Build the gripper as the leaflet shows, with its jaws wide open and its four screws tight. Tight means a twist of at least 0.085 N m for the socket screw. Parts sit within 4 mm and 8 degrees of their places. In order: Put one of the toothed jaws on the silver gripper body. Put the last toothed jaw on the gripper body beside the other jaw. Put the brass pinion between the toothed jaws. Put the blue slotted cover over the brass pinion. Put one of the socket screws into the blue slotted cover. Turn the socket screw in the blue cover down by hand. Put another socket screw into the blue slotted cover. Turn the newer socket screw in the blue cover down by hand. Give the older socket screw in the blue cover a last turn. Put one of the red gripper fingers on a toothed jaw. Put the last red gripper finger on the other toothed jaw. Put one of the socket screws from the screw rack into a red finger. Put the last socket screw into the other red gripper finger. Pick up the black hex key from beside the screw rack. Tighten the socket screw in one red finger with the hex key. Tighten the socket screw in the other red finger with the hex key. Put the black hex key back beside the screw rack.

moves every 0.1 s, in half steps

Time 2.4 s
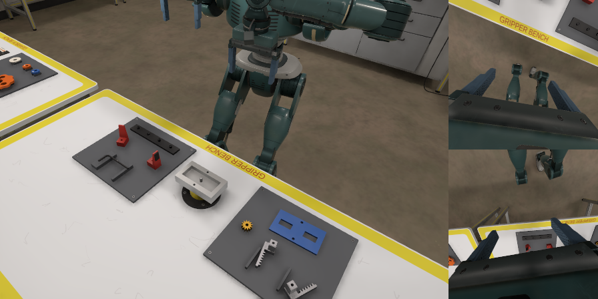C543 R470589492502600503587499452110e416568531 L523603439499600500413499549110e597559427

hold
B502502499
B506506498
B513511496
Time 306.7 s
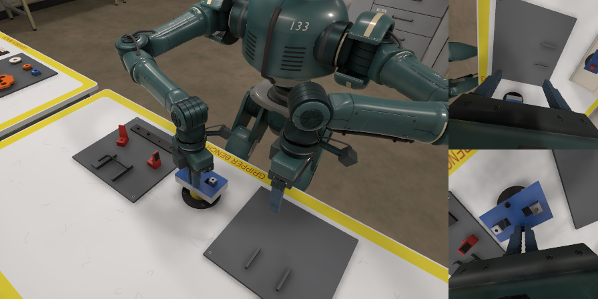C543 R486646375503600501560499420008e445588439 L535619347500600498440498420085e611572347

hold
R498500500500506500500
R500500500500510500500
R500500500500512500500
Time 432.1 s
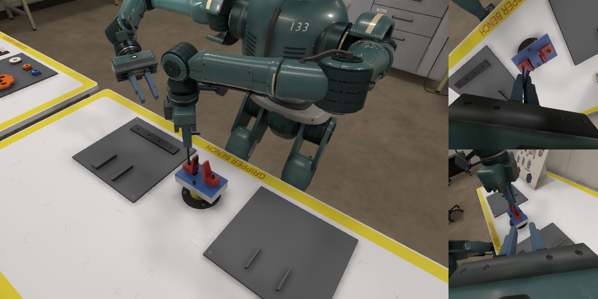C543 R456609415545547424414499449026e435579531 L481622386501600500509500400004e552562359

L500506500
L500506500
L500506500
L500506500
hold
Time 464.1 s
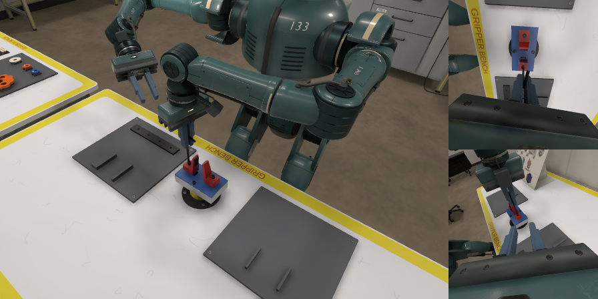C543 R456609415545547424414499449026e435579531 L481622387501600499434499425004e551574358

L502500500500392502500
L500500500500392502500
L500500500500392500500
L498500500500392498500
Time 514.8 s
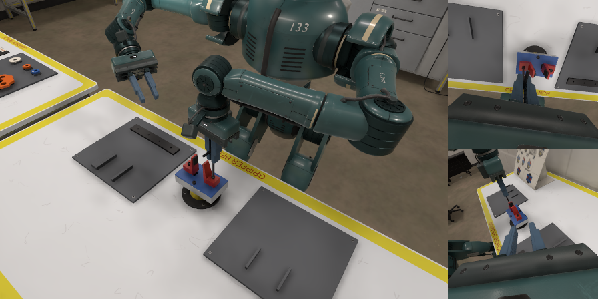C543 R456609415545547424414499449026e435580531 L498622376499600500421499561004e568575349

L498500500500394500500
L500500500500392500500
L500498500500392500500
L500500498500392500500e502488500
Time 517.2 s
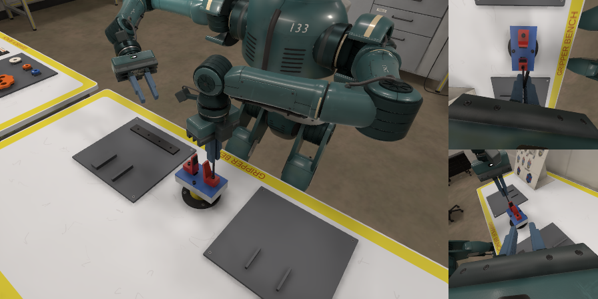C543 R456609415545547424414499449026e435580531 L500622375500600501576499565004e569568350

hold
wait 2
L500502500
L500506500
L500508500
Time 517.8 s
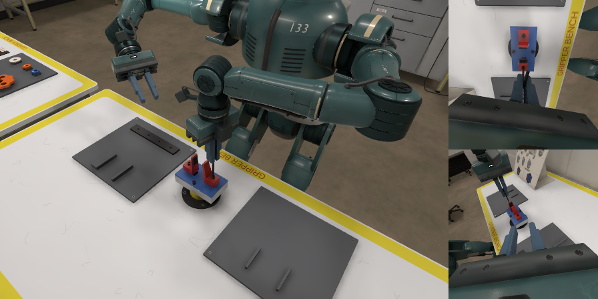C543 R456609415545547424414499449026e435580531 L500623375500600501576499565004e569568350

L500510500
L498510500502512498500
L498510500502526498500
L500508500502532500500
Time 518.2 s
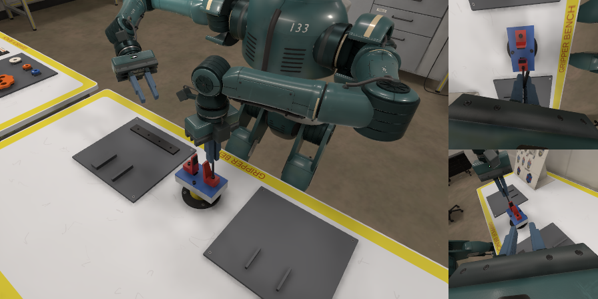C543 R456609415545547424414499449026e435580531 L499623375501600501583499555004e568568350

L502508502500534502500
L500508502500534500500
L500508500502534500500
L500506500502534500500
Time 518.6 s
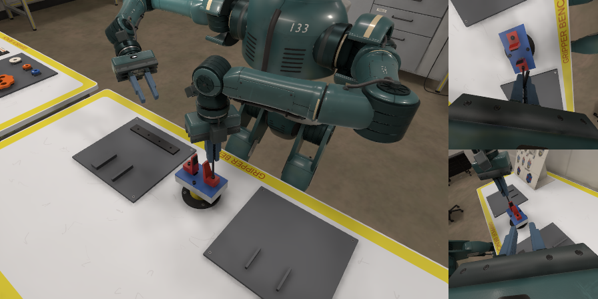C543 R456609415545547424414499449026e435580531 L499623374501600501594499533004e569569350

L500508500502534500500
L500508502500534500500
L500508502500532500500
L500508500502532500500
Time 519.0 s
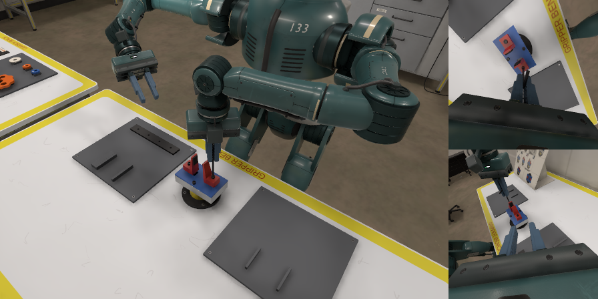C543 R456609415545547424414499449026e435580531 L499623374501600500600499510004e569570350

L500508500502534500500
L500508500502534500500
L500506500500534500500
L500508500500534500500
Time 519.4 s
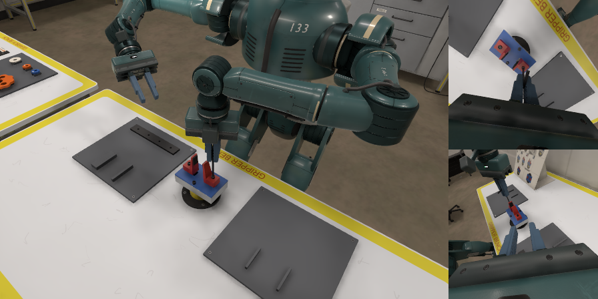C543 R456609415545547424414499449026e435580531 L499623374501600500599499485004e569570349

L500508500500532500500
L500508500502532500500
L500506500502534500500
L500508500500534500500
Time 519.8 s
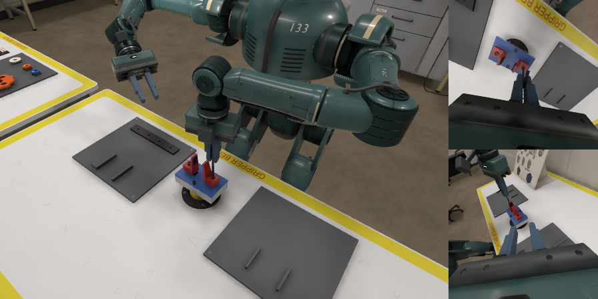C543 R456609415545547424414499449026e435580531 L499623374501600500592499462004e569571349

L500508500500532500500
L500508500500520500500
hold
hold
L500502500
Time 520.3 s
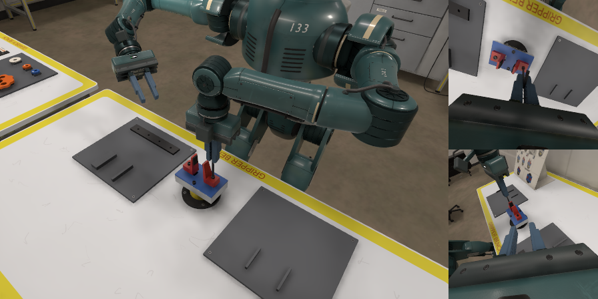C543 R456609415545547424414499449026e435580531 L498623374501600500587499451004e569571349

L500496500502496500500
L500496500500476500500
L500498500500454500500
L500500500500444500500
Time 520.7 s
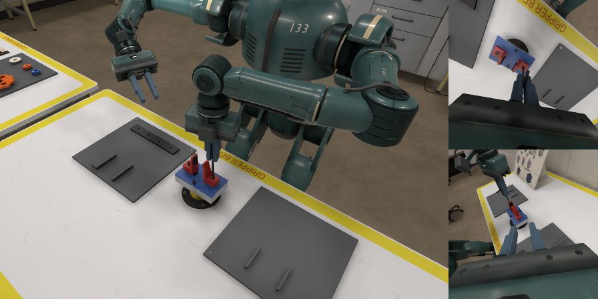C543 R456609415545547424414499449026e435580531 L499622374501600501594499467004e569571349

L500500498500446500500
L500500498500468500500
L500500500500488500500
hold
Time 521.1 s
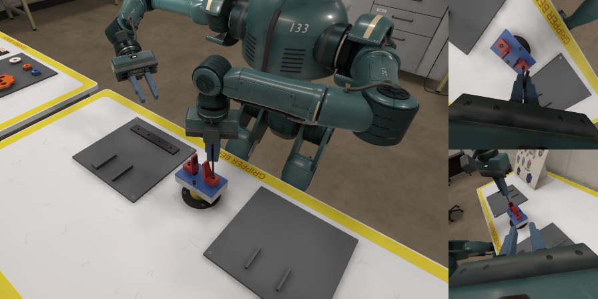C543 R456609415545547424414499449026e435580531 L499622374501600501600499493004e569570349

hold
hold
L500504500
L500506500
L500508500
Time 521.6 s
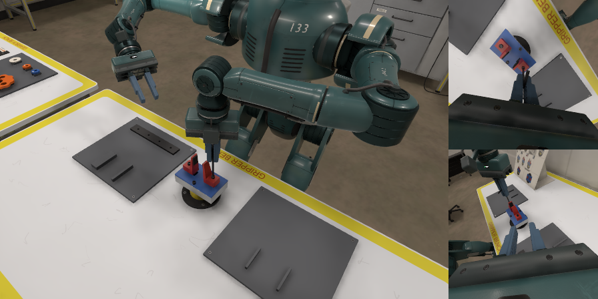C543 R456609415545547424414499449026e435580531 L499623374501600501600499493004e569571349

L500508500
hold
L500508500500502500500
L500508500500516500500
L500508500500528500500
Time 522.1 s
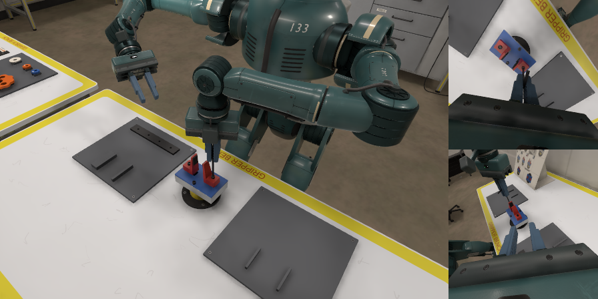C543 R456609415545547424414499449026e435580531 L499623374501600501599499485004e569571349

L500508500500534500500
L500508500500536500500
L500508498502536500500
L500508498502536500500
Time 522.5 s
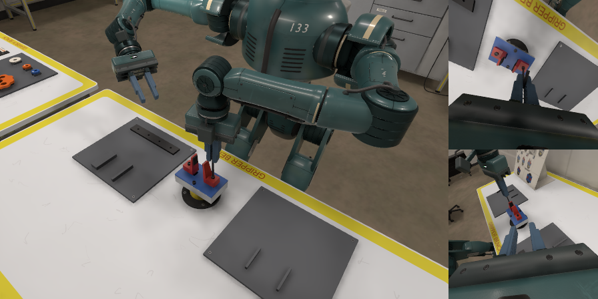C543 R456609415545547424414499449026e435580531 L499623374501600501592499460004e569571349

L500508500500536500500
L500508500500532500500
L500508500500520500500
L500508500500508500500
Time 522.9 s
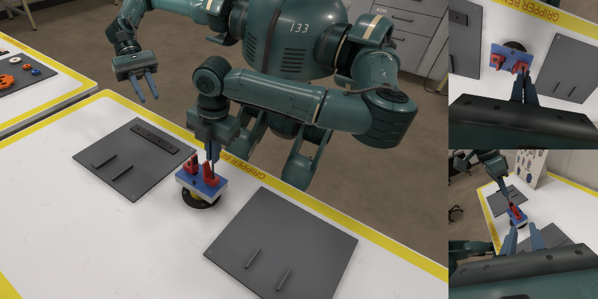C543 R456609415545547424414499449026e435580531 L498623374501600500583499444004e569572349

hold
hold
L500508500500512500500
L500508500500534500500
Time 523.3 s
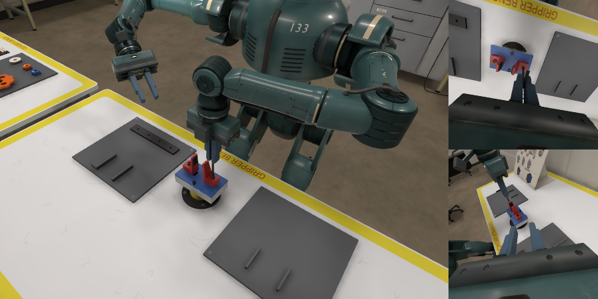C543 R456609415545547424414499449026e435580531 L498623374501600500581499441004e569572349

L500510500500550500500
L500510500500556500500
L500510500500556500500
L500510500500556500500
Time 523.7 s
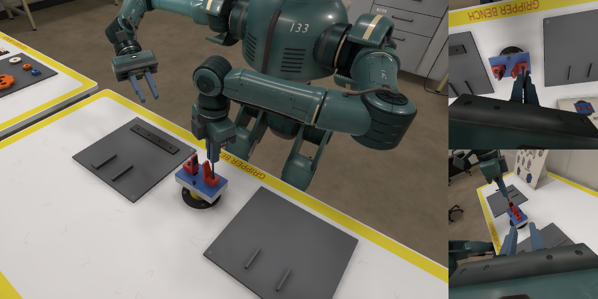C543 R456609415545547424414499449026e435580531 L498623374501600499548499413004e569572349

L500510498502556500500
L500510498502556500500
L500508500500556500500
L500510500500556500500
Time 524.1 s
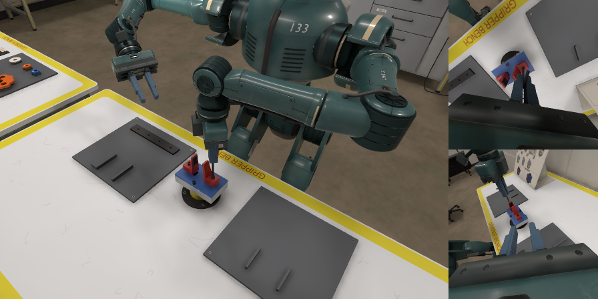C543 R456609415545547424414499449026e435580531 L497623374501600499510499400004e569573349

L500510500500556500500
L500510500500556500500
L500510500500556500500
L500510500500556500500
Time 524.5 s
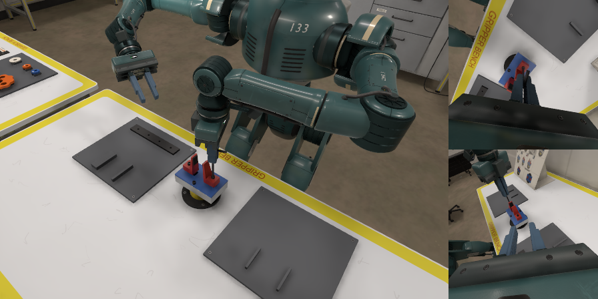C543 R456609415545547424414499449026e435580531 L497623374501600498474499403004e569574349

L500510500500556500500
L500510500502556500500
L500508500502556500500
L500510502500556500500
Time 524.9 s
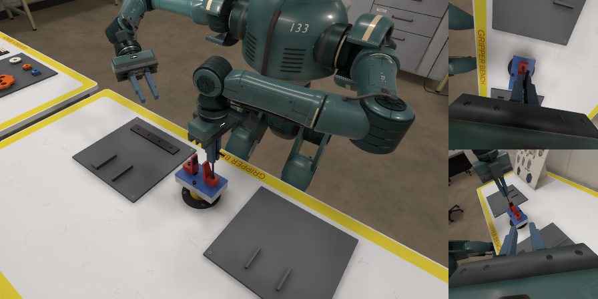C543 R456609415545547424414499449026e435580531 L497623375500600499438499422004e569575349

L500510502500556500500
L500510500502558500500
L498510500502558498500
L498510500502556498500
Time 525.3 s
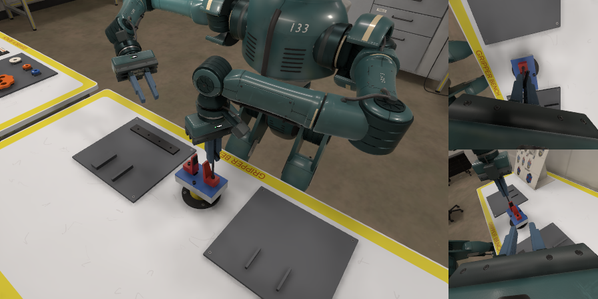C543 R456609415545547424414499449026e435580531 L497623375500600498411499454004e568575349

L500510502500556500500
L500510500502556502500
L500510500502556500500
L500508500502556500500
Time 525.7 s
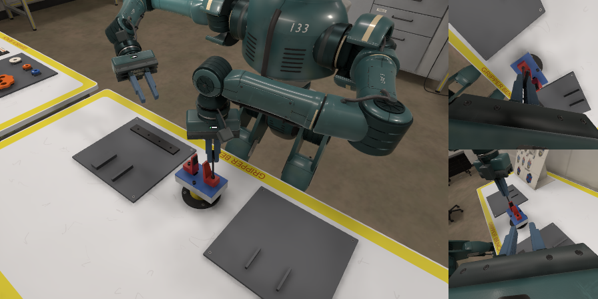C543 R456609415545547424414499449026e435580531 L497623376499600499400499498004e568576349

L500510502500556500500
L500510502500556500500
L500510502500556500500
L500510500502556500500
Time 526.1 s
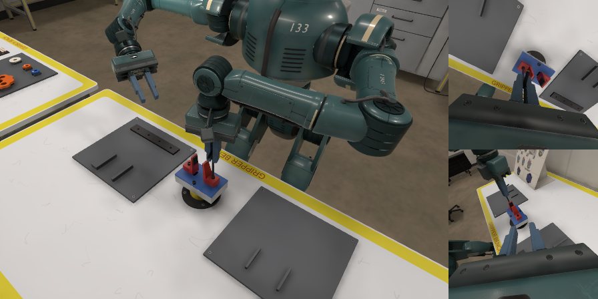C543 R456609415545547424414499449026e435580531 L498623376498600499407499538004e568576349

L500510500502556500500
L500510500502556498500
L500510502500556498500
L500510502500556500500
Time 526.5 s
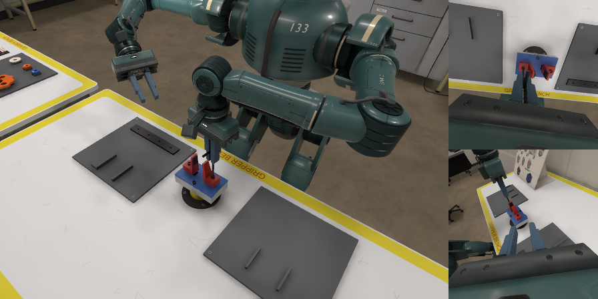C543 R456609415545547424414499449026e435580531 L498623376499600499430500572004e568576349

L500510500502556500500
L500508500502554500500
L502506500500554500500
L502508500500556500500
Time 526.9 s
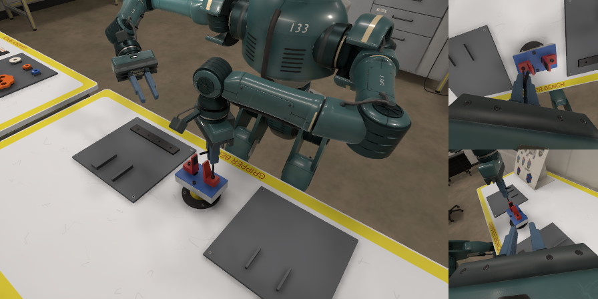C543 R456609415545547424414499449026e435580531 L499624376498600500464499593004e568577349

L502508500502556500500
L500508500500556498500
L500510500500544498500
hold
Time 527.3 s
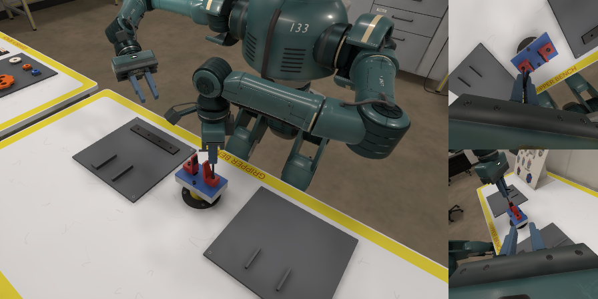C543 R456609415545547424414499449026e435580531 L499624376499600501498499600004e568577349

L502510500502506500500
hold
hold
L500504500
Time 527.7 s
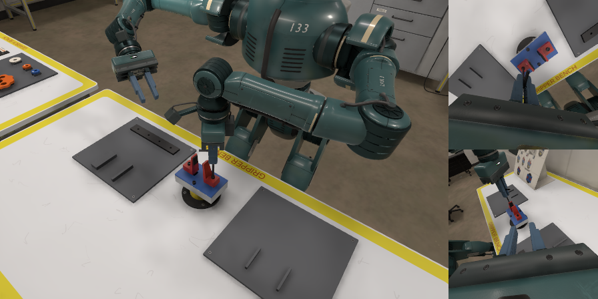C543 R456609415545547424414499449026e435580531 L499624376499600501499499600004e568578349

L500500502500500498500
L500496502
L500492500500492500500
L500492500500454500500
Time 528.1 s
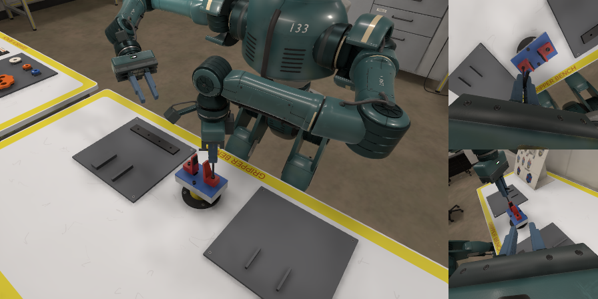C543 R456609415545547424414499449026e435580531 L499623376499600501493499600004e568577349

L500496500500416500500
L500498500500396500500
L500500500500394500500
L500500500500394500500
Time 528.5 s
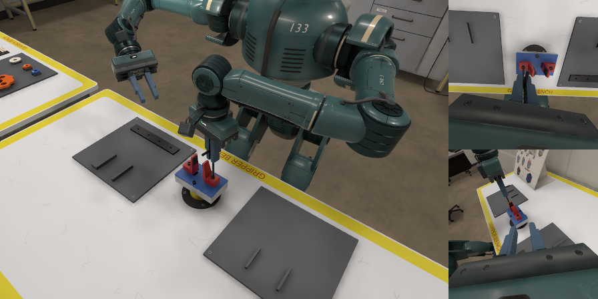C543 R456609415545547424414499449026e435580531 L498622377499600500433499574004e568577349

L498500500500394500500
L498500500500392500500
L500502500500390500500
L500502500500390500500e504492499
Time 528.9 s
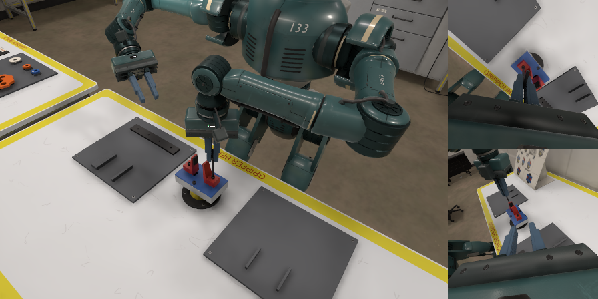C543 R456609415545547424414499449026e435580531 L497623376500600499400499493004e568576349

Re500498500 L500502500500394500500
L500500500500394500500
L500500500498392500500
L502502500500392500500
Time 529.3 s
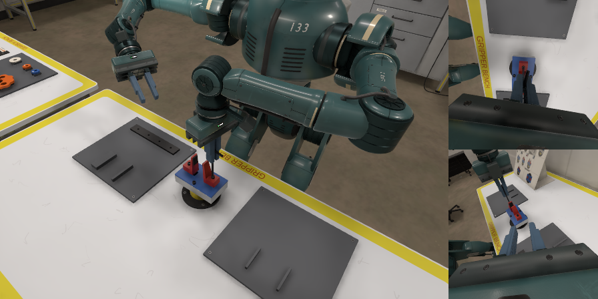C543 R456609415545547424414499449026e435580531 L497623375500600499436499423004e568574349

L500500500500392500500
L500500498500392500500
L500500498500392500500
L502498500500390500500
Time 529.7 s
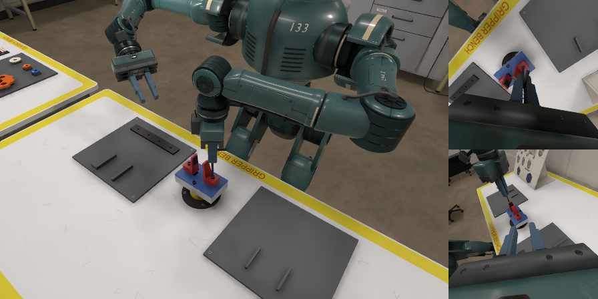C543 R456609415545547424414499449026e435580531 L497623374501600500511499401004e568574349

L502498500500392500500
L502500500500394500500
L500500500500392498500
L498500502500392498500
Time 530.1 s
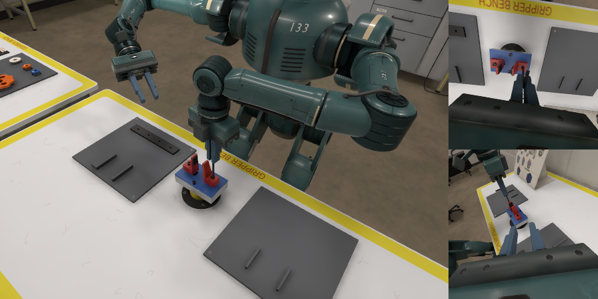C543 R456609415545547424414499449026e435580531 L498623374502600500579499439004e569573349

L500500502500392500500
L500500500500392500500
L500500498500394500500
L500502500500394500500
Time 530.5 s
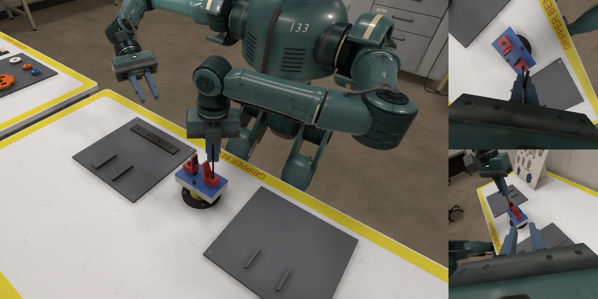C543 R456609415545547424414499449026e435580531 L499623374501600501599499515004e569572349

L500502500500398500500
L500500500500436500500
hold
hold
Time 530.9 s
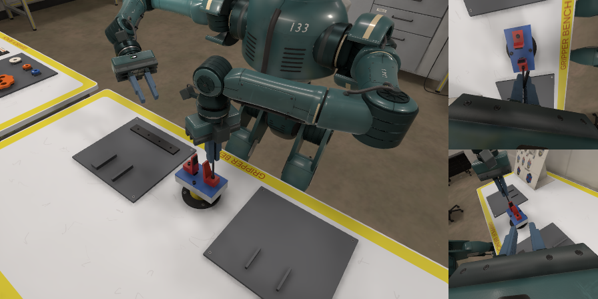C543 R456609415545547424414499449026e435580531 L499623375500600501586499551004e569571349

L500500500500500498500
hold
L500500500500500500500
hold
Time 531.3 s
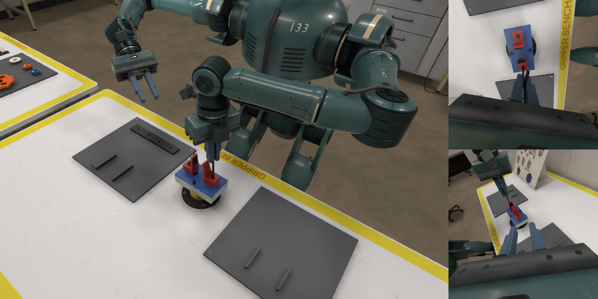C543 R456609415545547424414499449026e435580531 L499623375501600501586499551004e568571349

L500502500
L500506500
L500508500
L500510500
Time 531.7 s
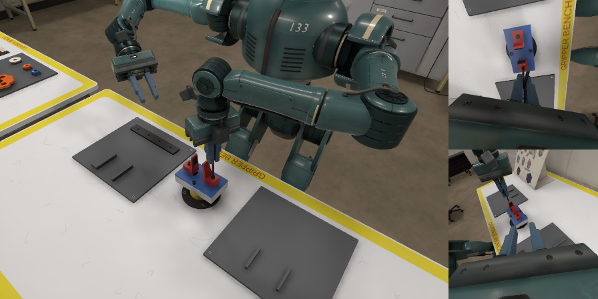C543 R456609415545547424414499449026e435580531 L499624375500600501586499551004e569572349

L500508500
L502510500500504500500
L502508500500524500500
L502508500500546500500
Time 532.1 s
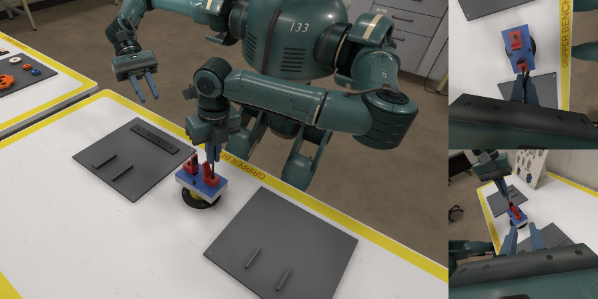C543 R456609415545547424414499449026e435580531 L499624375500600501592500540004e569572349

L500508500500556498500
L500508500500558498500
L500508500500560498500
L500506498502560500500
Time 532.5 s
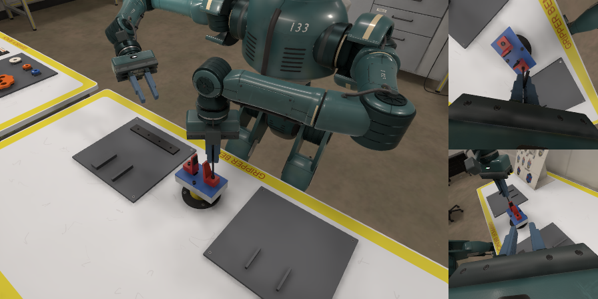C543 R456609415545547424414499449026e435580531 L499624374501600501600499498004e568573349

L500506498502558500500
L500508500500558500500
L500508500500560500500
L500506500500560500500
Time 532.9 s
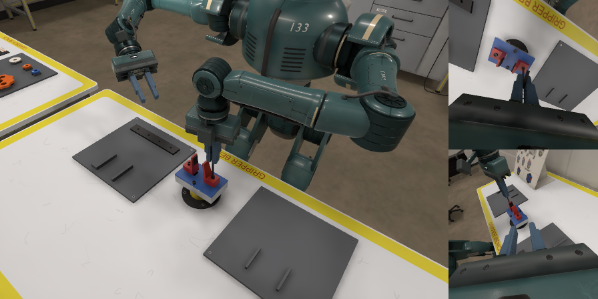C543 R456609415545547424414499449026e435580531 L499624374502600501590499456004e568574349

L500508500500560500500
L500508500500558500500
L500508500500558500500
L500506500500560500500
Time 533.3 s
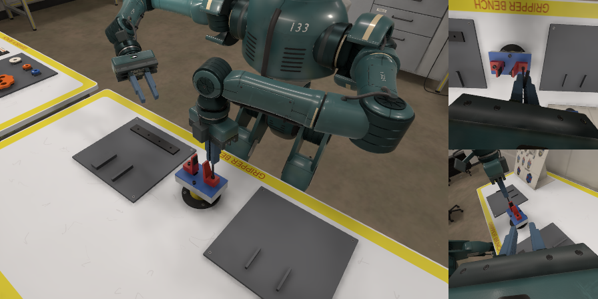C543 R456609415545547424414499449026e435580531 L498624374501600500567499426004e568574349

L500508500500560500500
L500508500500560500500
L500506498502560500500
L500506498502560500500
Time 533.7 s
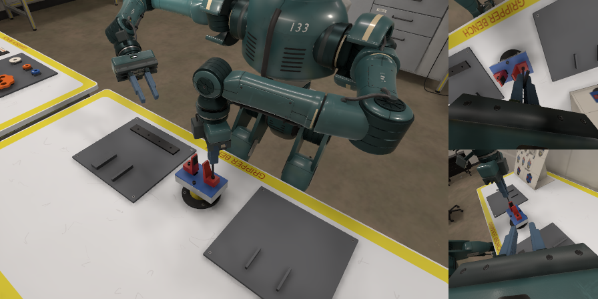C543 R456609415545547424414499449026e435580531 L498624374501600499529499404004e568575349

L500508500500558500500
L500508500500558500500
L500506500500560500500
L500506500500560500500
